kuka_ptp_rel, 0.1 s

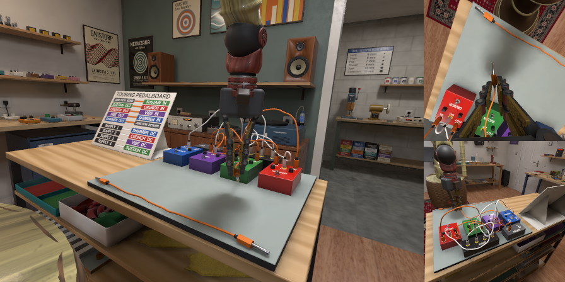R joints -1 29 0 119 3 29 -34, 557 19 96, 4 3 -100, -53 84 0, 12. Torso joints 256. Camera 120 -207 253, 81 55 -20, 57 -82 4

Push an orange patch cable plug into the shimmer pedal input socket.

PTP_REL {A1 -0.76, A2 -0.54, A3 0.47, A4 -0.16, A5 8.33, A6 -2.72, A7 -7.64}
GRIP(0.0)
